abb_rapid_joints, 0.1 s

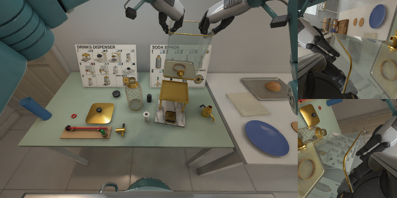R joints 82 35 -30 88 74 -90 -52, 598 -223 1206, 55 -9 -83, 17 98 0, 0, tips 16 40 124, 21 53 125, 6 53 125. L joints 115 3 -89 52 115 -55 -64, 623 -80 1208, 55 -10 -83, 17 99 0, 0, tips 15 -40 124, 21 -52 126, 6 -53 125. Torso joints 318. Base. Head 0 50. Camera 143 -1 1369, 64 0 -77, 0 -100 0
T_ROB_R: MoveAbsJ [81.7,35.3,-30.5,88.5,74.4,-90.1,-52.4], vmax, fine, tool0;
T_ROB_R: g_MoveTo 0.0;
T_ROB_R: Set_thumb [15.5,40.3,123.7];
T_ROB_R: Set_index [21.3,52.5,125.4];
T_ROB_R: Set_middle [5.6,53.3,125.3];
T_ROB_L: MoveAbsJ [114.7,3.4,-88.7,51.9,114.8,-55.5,-63.9], vmax, fine, tool0;
T_ROB_L: g_MoveTo 0.0;
T_ROB_L: Set_thumb [15.4,-40.3,123.8];
T_ROB_L: Set_index [21.0,-52.4,125.8];
T_ROB_L: Set_middle [5.5,-53.1,125.1];
Set_torso [317.6];
Set_base [0.0,0.0,0.0];
Set_head [0.0,50.1];

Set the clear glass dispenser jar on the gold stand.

T_ROB_R: MoveAbsJ [79.8,36.2,-30.1,90.5,74.2,-89.1,-52.1], vmax, fine, tool0;
T_ROB_R: g_MoveTo 0.3;
T_ROB_R: Set_thumb [17.8,76.2,103.7];
T_ROB_R: Set_index [18.5,25.4,110.2];
T_ROB_R: Set_middle [4.7,40.3,118.3];
T_ROB_L: MoveAbsJ [114.2,4.4,-89.3,54.6,113.6,-53.8,-62.6], vmax, fine, tool0;
T_ROB_L: Set_thumb [18.4,-77.3,102.8];
T_ROB_L: Set_index [18.5,-24.9,110.7];
T_ROB_L: Set_middle [5.1,-41.1,118.9];
Set_base [0.0,0.2,0.0];
